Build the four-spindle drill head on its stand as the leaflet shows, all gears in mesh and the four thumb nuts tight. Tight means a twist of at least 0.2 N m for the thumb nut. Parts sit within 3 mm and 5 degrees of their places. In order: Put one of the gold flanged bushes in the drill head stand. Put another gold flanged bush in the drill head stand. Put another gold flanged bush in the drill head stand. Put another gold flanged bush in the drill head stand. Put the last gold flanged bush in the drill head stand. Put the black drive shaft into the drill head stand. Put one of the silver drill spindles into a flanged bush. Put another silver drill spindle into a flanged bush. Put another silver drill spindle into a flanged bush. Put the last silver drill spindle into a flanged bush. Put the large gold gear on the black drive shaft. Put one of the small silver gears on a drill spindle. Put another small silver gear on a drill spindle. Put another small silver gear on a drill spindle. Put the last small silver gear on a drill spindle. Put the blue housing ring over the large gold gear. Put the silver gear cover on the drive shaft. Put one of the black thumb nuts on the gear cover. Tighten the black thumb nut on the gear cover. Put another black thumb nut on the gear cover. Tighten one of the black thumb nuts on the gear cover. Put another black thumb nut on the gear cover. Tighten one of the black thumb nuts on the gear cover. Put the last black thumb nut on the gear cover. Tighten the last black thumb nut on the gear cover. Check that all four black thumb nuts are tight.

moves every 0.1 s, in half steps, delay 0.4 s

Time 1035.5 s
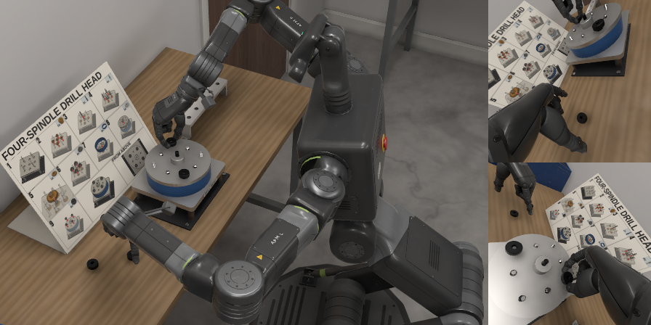C543 R450816603500600500404500470005t503532624i526559625m507545569r490542562l478541556e504761684 L430833532500600500533500406072t515512623i515394624m506456574r490460566l479461560e496786460

Rt504500500i497501500
Rt502498500i499503500
Rt501496500i499505500
Rt498497500i502503500
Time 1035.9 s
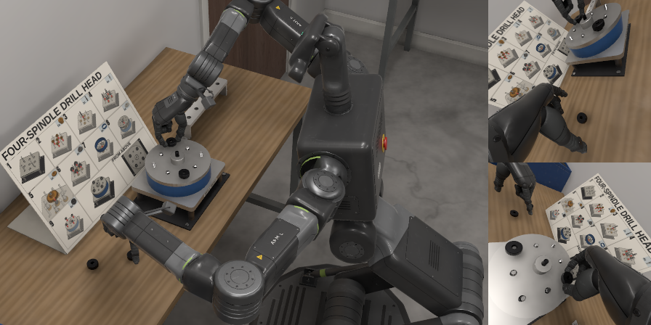C543 R450816603500600500404500470011t510528625i518564625m507545569r490542562l478541556e504761684 L430833532500600500533500406072t515512623i515394624m506456574r490460566l479461560e496786460

Rt492499500i508501500
Rt486504500i513496500
Rt486508500i514493500
Rt492509500i508492500
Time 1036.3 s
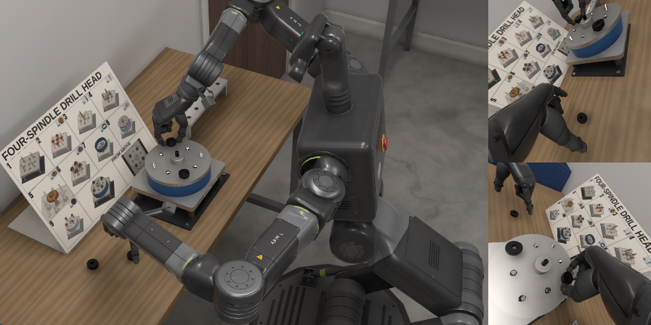C543 R450816603500600500404500470015t514526624i515567625m507545569r490542562l478541556e504761684 L430832532500600500533500406072t515512623i515394624m506456574r490460566l479461560e496786460

Rt500509499i501492499
Rt507510499i495490498
Rt509510498i494490497
Rt509506499i495494498
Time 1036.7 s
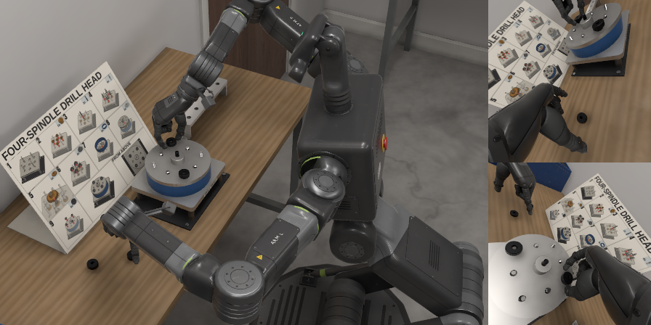C543 R450816603500600500404500471013t501527625i528565626m507545569r490542562l478541556e504761684 L430833532500600500533500406072t515512623i515394624m506456574r490460566l479461560e496786460

hold
Rt510505500i495495498
Rt511506499i495495498
Rt512506498i494495497
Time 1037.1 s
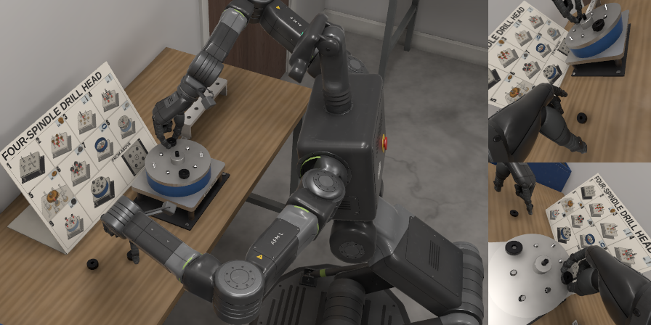C543 R450816603500600500404500471002t500534624i529557625m507545569r490542562l478541556e504761684 L430833532500600500533500406072t515512623i515394624m506456574r490460566l479461560e496786460

Rt512507498i494494497
Rt511508497i494493497
Rt510510497i495492497
hold
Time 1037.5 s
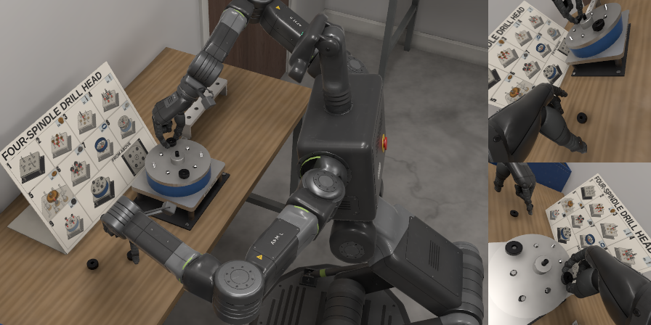C543 R450816603500600500404500470006t503531624i526560626m507545569r490542562l478541556e504761684 L430833532500600500533500406072t515512623i515394624m506456574r490460566l479461560e496786460

Rt503499500i497502500
Rt501496500i499505500
Rt500496500
Rt495498500i506502500
